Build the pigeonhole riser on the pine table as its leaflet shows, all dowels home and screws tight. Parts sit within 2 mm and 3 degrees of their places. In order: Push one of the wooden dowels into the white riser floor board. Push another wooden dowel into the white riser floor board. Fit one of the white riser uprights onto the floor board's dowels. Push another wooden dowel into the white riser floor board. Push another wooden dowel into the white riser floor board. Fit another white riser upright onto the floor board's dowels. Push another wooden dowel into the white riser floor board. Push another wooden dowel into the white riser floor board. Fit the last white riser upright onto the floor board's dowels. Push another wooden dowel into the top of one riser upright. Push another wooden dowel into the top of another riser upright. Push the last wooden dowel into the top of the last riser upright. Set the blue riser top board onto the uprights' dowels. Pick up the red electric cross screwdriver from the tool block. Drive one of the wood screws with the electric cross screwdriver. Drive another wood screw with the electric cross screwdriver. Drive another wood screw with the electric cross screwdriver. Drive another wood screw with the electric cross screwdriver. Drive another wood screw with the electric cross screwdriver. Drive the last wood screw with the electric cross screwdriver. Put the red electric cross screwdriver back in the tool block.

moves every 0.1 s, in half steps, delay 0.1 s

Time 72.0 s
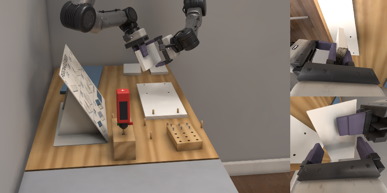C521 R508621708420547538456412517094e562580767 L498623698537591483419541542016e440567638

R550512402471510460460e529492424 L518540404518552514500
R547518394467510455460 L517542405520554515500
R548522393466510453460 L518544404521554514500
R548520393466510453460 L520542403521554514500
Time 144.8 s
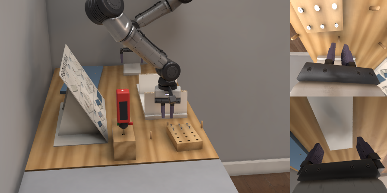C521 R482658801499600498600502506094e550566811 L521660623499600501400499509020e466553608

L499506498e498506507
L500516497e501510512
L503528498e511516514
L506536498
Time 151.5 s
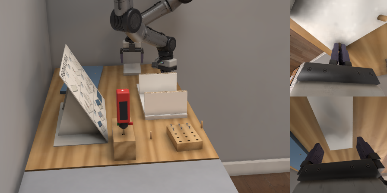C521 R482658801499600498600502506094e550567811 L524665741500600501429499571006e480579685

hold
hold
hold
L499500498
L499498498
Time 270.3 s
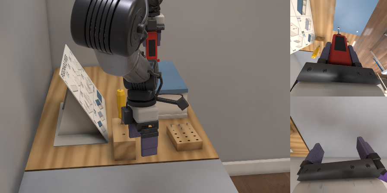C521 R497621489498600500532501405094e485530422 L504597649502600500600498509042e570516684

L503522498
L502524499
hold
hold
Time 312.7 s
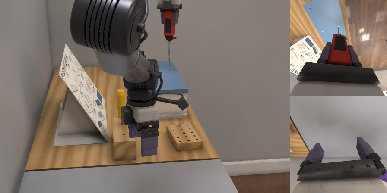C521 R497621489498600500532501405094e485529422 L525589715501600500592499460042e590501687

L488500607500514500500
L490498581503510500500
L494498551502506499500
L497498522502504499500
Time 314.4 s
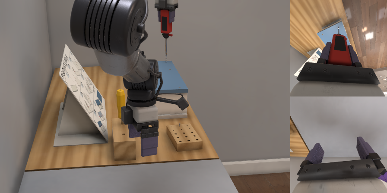C521 R497621489498600500532501405094e485530422 L523593742501600500587499450042e573510686

hold
hold
L500502500
L502508499
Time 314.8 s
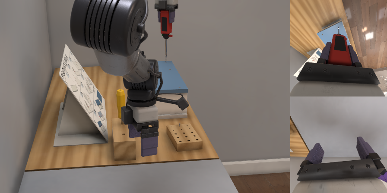C521 R497621489498600500532501405094e485530422 L523593742501600500587499450042e572511686

L500516500
L500518500
L498512501
L501506502
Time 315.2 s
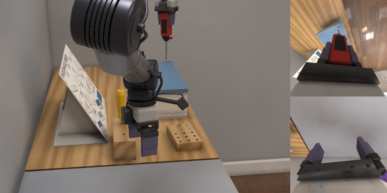C521 R497621489498600500532501405094e485530422 L523596742501600499587499450042e571512685

hold
L502508499
hold
hold
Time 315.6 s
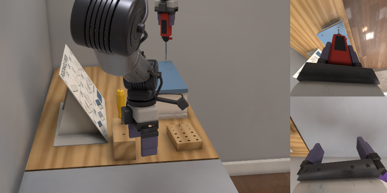C521 R497621489498600500532501405094e485530422 L523596742501600499587499451042e570513685

hold
hold
hold
L502512499
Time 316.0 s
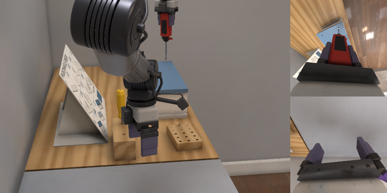C521 R497621489498600500532501405094e485530422 L523597742501600499587499451042e570513685

L502518499
L502522499
L502524496
L502526496
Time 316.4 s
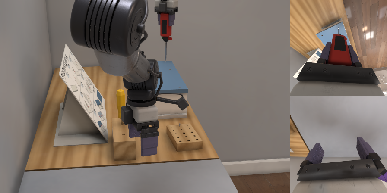C521 R497621489498600500532501405094e485529422 L523597743501600498587499451042e569513685

hold
L502528493
hold
hold
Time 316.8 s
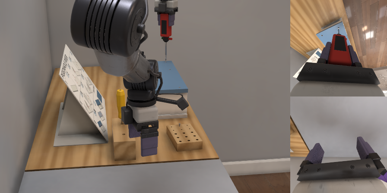C521 R497621489498600500532501405094e485530422 L523597743501600498587498451042e569514685

L503526495
L503528495
hold
hold
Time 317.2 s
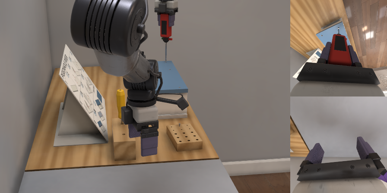C521 R497621489498600500532501405094e485530422 L523597743501600498587498451042e569514685

hold
L502528496
hold
hold
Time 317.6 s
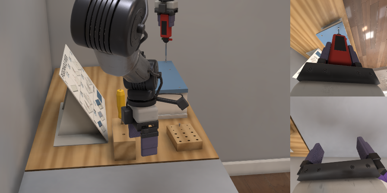C521 R497621489498600500532501405094e485530422 L523598743501600498587498451042e568514684

hold
L503528495
hold
hold
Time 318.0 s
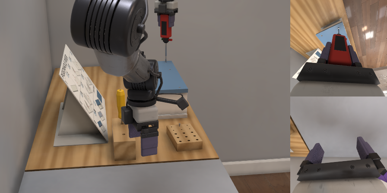C521 R497621489498600500532501405094e485530422 L523598743501600497587498451042e568514684

hold
L503528495
hold
hold
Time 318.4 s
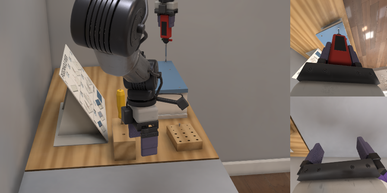C521 R497621489498600500532501405094e485530422 L523599743501600498587498451042e568515684

L503528495
hold
L502528496
hold
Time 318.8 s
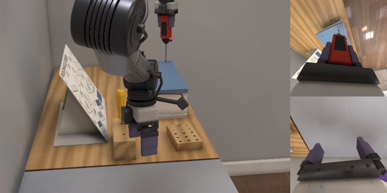C521 R497621489498600500532501405094e485530422 L523599743500600497587498451042e568515684

L502528493
hold
L503528495
hold
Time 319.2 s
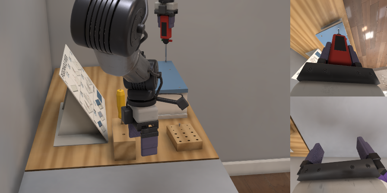C521 R497621489498600500532501405094e485530422 L523599743501600498587498451042e567515684

L503528495
hold
L503528495
hold
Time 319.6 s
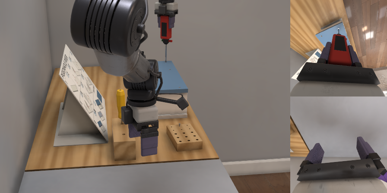C521 R497621489498600500532501405094e485530422 L523600743500600498587498451042e567515684

L502528496
L501528494
L502528493
L503528495
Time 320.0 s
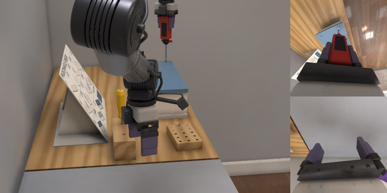C521 R497621489498600500532501405094e485530422 L523600743501600497587498451042e566516684

L503528495
hold
L503528495
L503528495
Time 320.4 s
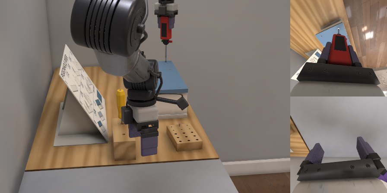C521 R497621489498600500532501405094e485530422 L523600743501600498587498452042e566516684

L503528495
hold
L503528495
L503530495
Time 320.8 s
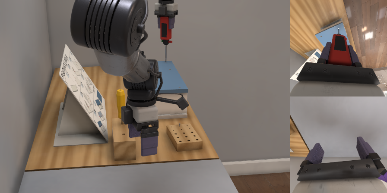C521 R497621489498600500532501405094e485530422 L523601743501600497588498452042e566516684

hold
hold
L502528493
hold
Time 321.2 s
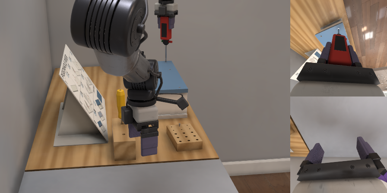C521 R497621489498600500532501405094e485530422 L523601743501600497588498452042e566516684

L503528495
hold
hold
L503516495
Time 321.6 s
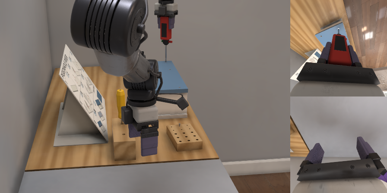C521 R497621489498600500532501405094e485530422 L523601743501600497588498452042e566516684

L503502495
L503478498
L503452500
L502444503
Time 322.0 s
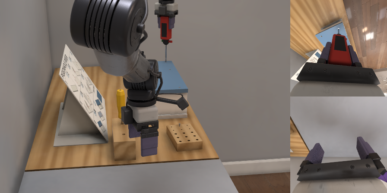C521 R497621489498600500532501405094e485530422 L523599742501600500587499451042e569514685

L498454501
L499476498
hold
hold
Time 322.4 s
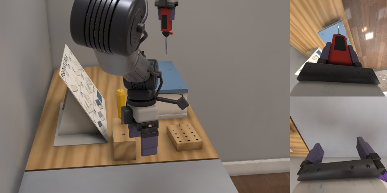C521 R497621489498600500532501405094e485529422 L523590742501600500587499450042e574509687

hold
B497504500
B491513500
B484524500
B481528500
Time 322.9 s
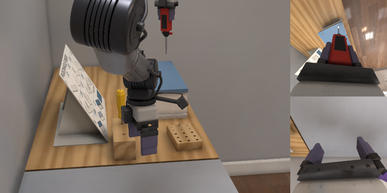C521 R497621490498600500532501405094e485529424 L523591744501600499587499450042e574509689

B485522500
hold
hold
hold
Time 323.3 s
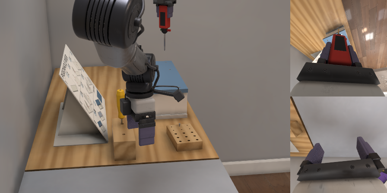C521 R496621502498600500532501405094e484530435 L522590756501600500587499450042e573509700

hold
hold
hold
L501498482
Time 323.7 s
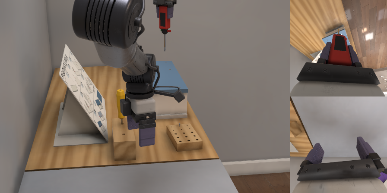C521 R496621501498600500532501405094e484529434 L522590754501600500587499450042e573509699

L502498460
L504498428
L507498400
L510496380
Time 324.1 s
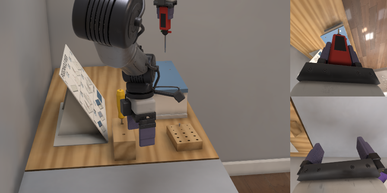C521 R496621501498600500532501405094e484530434 L522590746501600500587499450042e579506700

L513496375
L510498374
L509500373
L509502373
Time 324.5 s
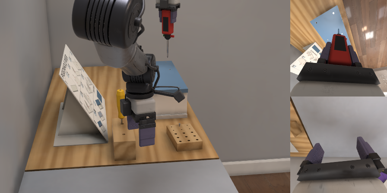C521 R496621501498600500532501405094e484530434 L524590721501600500587499450042e591500699

L509502376
L509502373
L507500370
L507496367
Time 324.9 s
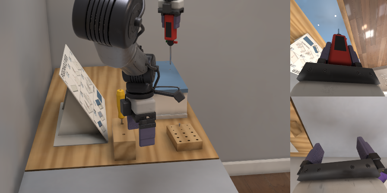C521 R496621501498600500532501405094e484530434 L526590698501600500587499450042e595499699

L507494370
L505496371e481542492
L506500373
L507502370
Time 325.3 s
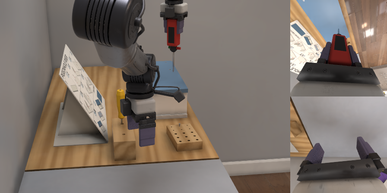C521 R496621501498600500532501405094e484530434 L527590667501600500587499450042e592505698

L507502370
L507514377
L508530384
L507552395
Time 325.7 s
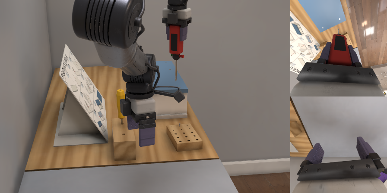C521 R496621501498600500532501405094e484530434 L528591641501600500587499450042e584519694

L507570405
L507582415e476586440
L506582424
L504562443
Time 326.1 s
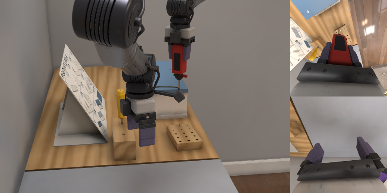C521 R496621501498600500532501405094e484530434 L529603622501600500587499450042e576538683

L500540464
L499518486
hold
hold
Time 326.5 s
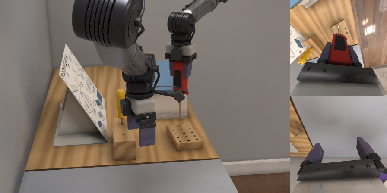C521 R496621501498600500532501405094e484530434 L530615611501600500587499450042e573546676

hold
hold
L500512503
L499526506
L501526504
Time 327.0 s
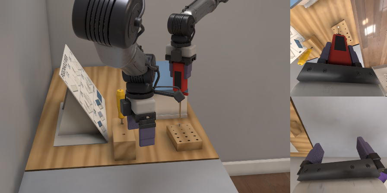C521 R496621501498600500532501405094e484530434 L530617612501600500587499450042e573546676

L501516502
L500510500
L500508500
L501508502
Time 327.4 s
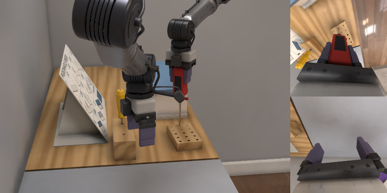C521 R496621501498600500532501405094e484530434 L530621612501600500587499450042e573547675

L501508502
hold
hold
hold
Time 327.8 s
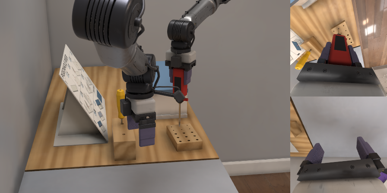C521 R496621501498600500532501405094e484530434 L529622612501600499587499451042e573547675

hold
hold
hold
hold
